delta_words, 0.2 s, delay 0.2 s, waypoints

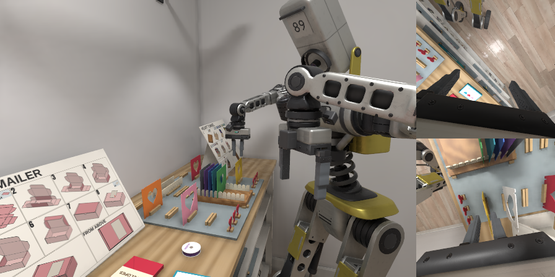R 136 282 1171, 0 100 0, -94 0 35, 24. L 191 189 509, 0 100 0, 27 0 -96, 110. Base. Camera 441, 0 17 98, 100 2 0

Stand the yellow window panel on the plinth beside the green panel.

R right 9 down 39 away 18 tipaway 0 L right 0 ccw 1 B500500500
